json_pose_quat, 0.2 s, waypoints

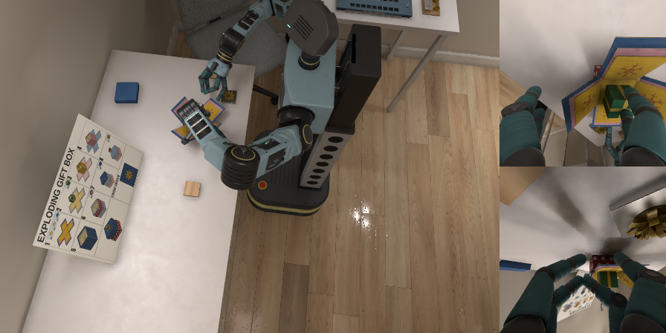R 409 -34 853, 40 64 -66, -85 53 -1, 37, tips 18 -2 129, 19 51 131, -19 6 129, -19 -6 129. L 374 158 884, -12 -22 -97, 85 -52 2, 112, tips 18 66 131, 19 -66 131, -19 -66 131, -19 66 131. Base. Camera 171 764 2118, 2 -37 -93, -99 -12 2
{"right": {"position": [0.409, -0.034, 0.853], "rotation": [0.365, -0.445, 0.794, 0.197], "gripper": 0.037, "thumb": [0.018, -0.002, 0.129], "index": [0.019, 0.051, 0.131], "middle": [-0.019, 0.006, 0.129], "ring": [-0.019, -0.006, 0.129]}, "left": {"position": [0.374, 0.158, 0.884], "rotation": [0.068, 0.866, 0.484, -0.106], "gripper": 0.112, "thumb": [0.018, 0.066, 0.131], "index": [0.019, -0.066, 0.131], "middle": [-0.019, -0.066, 0.131], "ring": [-0.019, 0.066, 0.131]}, "base": [0.000, 0.000, 0.000]}

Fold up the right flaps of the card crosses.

{"right": {"position": [0.410, -0.033, 0.851], "rotation": [0.365, -0.444, 0.794, 0.197], "gripper": 0.038, "index": [0.019, 0.051, 0.132], "middle": [-0.019, 0.001, 0.127], "ring": [-0.019, -0.002, 0.127]}, "left": {"position": [0.373, 0.158, 0.882], "rotation": [0.061, 0.866, 0.484, -0.108], "gripper": 0.111, "ring": [-0.019, 0.060, 0.133]}, "base": [0.001, 0.000, 0.000]}
